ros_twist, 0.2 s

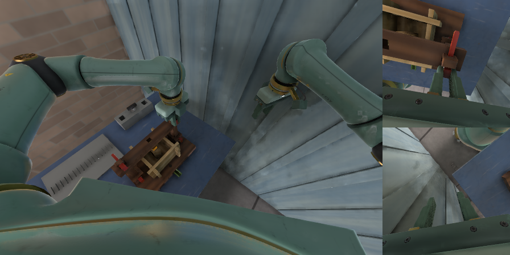R 473 -199 232, 0 0 -100, -57 82 0, 45. L 401 122 203, 0 0 -100, 87 -49 0, 13. Base. Camera 118 12 612, 54 9 -84, 17 -99 0

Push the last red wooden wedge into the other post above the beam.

right_twist: {linear: {x: 0.000, y: 0.000, z: 0.000}, angular: {x: 0.00, y: 0.00, z: 0.00}}
right_gripper: {position: 0.045}
left_twist: {linear: {x: 0.004, y: 0.008, z: -0.001}, angular: {x: 0.00, y: 0.00, z: 0.00}}
left_gripper: {position: 0.000}
cmd_vel: {linear: {x: 0.000, y: 0.000}, angular: {z: 0.00}}
